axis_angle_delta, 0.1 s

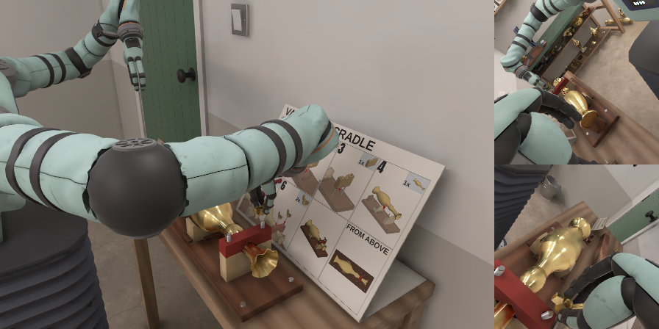R 470 -346 150, 0 1 -100, 2 100 1, 10, tips 13 27 104, 18 50 105, 3 50 105. L 400 127 302, 0 0 -100, 13 99 0, 55, tips 13 -5 105, 18 -72 105, 3 -73 105. Base. Camera 125 -822 522, 49 75 -44, 84 -55 0

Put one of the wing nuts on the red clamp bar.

right position: 0.0 -0.4 -0.6; rotation: -0.45 0.02 0.89 0.7; gripper: 0.0; thumb: 0.1 1.0 -0.3; index: -0.1 -0.6 -0.2; middle: 0.0 -0.3 -0.1
left position: 0.0 0.0 0.0; rotation: -0.99 0.07 -0.09 0.1; thumb: 0.0 0.0 0.0; index: 0.0 0.0 0.0; middle: 0.0 0.0 0.0
base: 0.0 0.0 0.0
